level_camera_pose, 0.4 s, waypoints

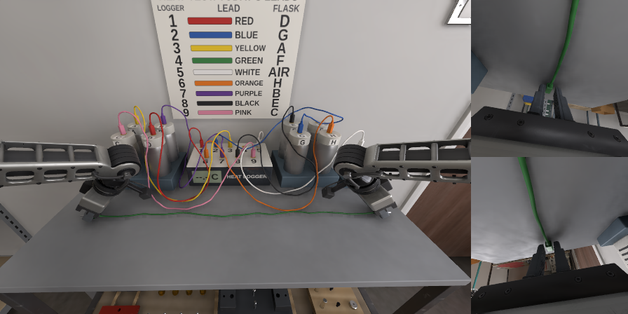R 391 375 338, 64 76 2, -4 0 100, 18. L -381 373 326, -64 77 -2, 2 -1 -100, 18. Base. Head -3 31. Camera 1193, 0 52 85, 100 0 0
R598594335564576502496500600018 L405593331436577498502499400018 B500500500 E500500

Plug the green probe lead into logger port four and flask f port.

R598594335564576502496500600000 L405593331436577498502500400000 E501500
